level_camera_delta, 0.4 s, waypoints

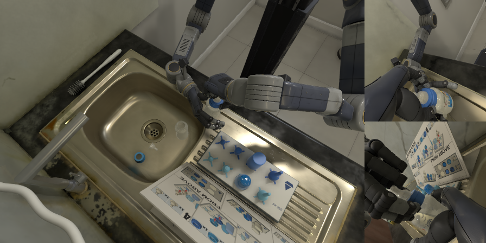R 116 600 304, 96 7 -28, -28 -1 -96, 78, tips 15 0 124, 21 94 126, 4 93 125, -13 94 122, -28 95 107. L 91 546 319, -13 99 -2, 39 3 -92, 35, tips 16 -21 124, 23 -70 125, 7 -72 125, -10 -43 56, -22 -42 51. Base. Camera 835, -3 91 41, 100 4 0

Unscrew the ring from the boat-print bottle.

R500500500500500500501t500500500i500500499m500500500r500500500l500500500 L494499502500500500485t502472492i499511498m499515495r500500500l501501501 B500500500
